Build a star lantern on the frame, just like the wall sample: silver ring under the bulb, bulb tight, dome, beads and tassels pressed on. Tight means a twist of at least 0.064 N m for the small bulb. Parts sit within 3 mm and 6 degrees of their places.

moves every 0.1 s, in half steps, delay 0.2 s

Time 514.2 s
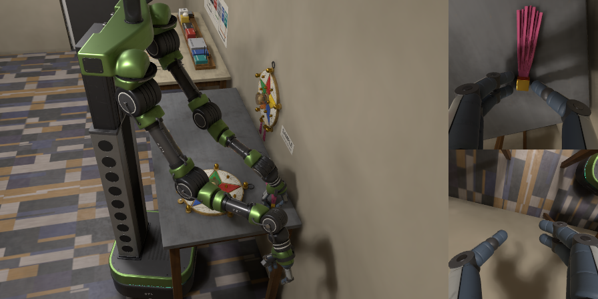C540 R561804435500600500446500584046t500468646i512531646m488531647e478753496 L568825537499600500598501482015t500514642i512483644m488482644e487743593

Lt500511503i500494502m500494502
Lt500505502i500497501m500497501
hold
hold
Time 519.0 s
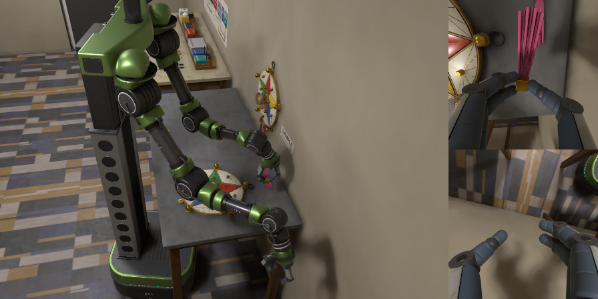C540 R561804435500600500446500584046t500468646i512531646m488531647e478753496 L557802562500600500599500512012t500514645i512485646m488485646e471760609

L451500613501460502500
L453500614503460501500
L455500615502458499500
L455502615502458499500
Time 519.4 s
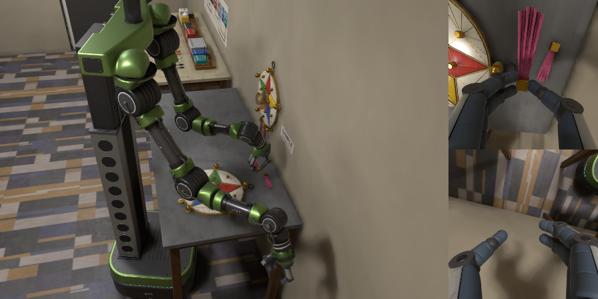C540 R561804435500600500446500584046t500468646i512531646m488531647e478753495 L549802578500600500595500533012t500514645i512485646m488485646e461766619

L453502616500458500500
L451502617501460502500
L450500623501460502500
L451500625501460502500
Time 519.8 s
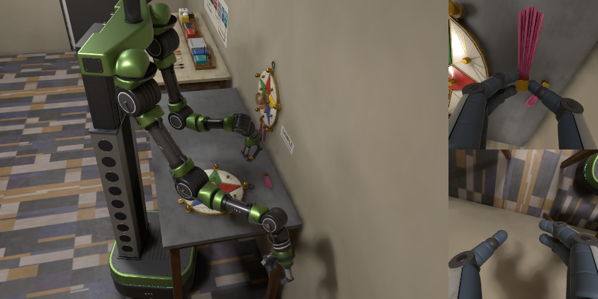C540 R561804435500600500446500584046t500468646i512531646m488531647e478753495 L541803598501600499584500555012t500514645i512485646m488485646e452770627

L452500624503458501500
L455500620503458501500
L456500617502460499500
L453502616500460500500
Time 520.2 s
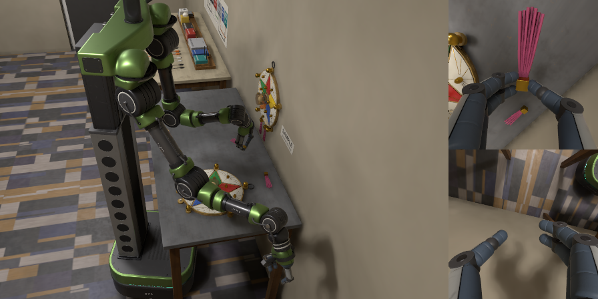C540 R561804435500600500446500584046t500468646i512531646m488531647e478753495 L533803619500600500568500574012t500514645i512485646m488485646e443771633

L449504618500460500500
L445502619503460501500
L445498614503460501500
L451498601503464501500
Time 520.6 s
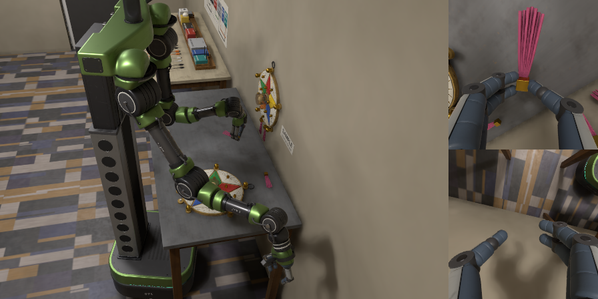C540 R561804435500600500446500584046t500468646i512531646m488531647e478753495 L524803642500600500545500589012t500514645i512485646m488485646e434772636

L460498586503468501500
L473498567503476501500
L478498553500482500500
L485500537500486500500
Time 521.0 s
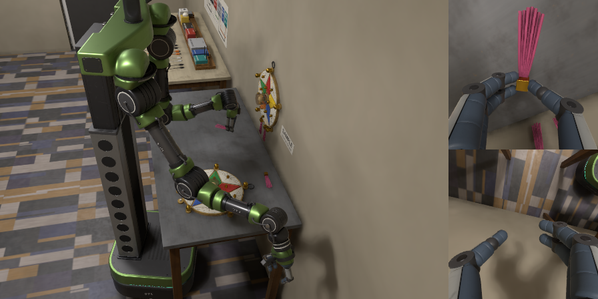C540 R561804435500600500446500584046t500468646i512531646m488531647e478753495 L518803655500600500530500595012t500514645i512485646m488485646e430771635

L487500529500490500500
L489500521503492501500
L490498518503494501500
L491498512
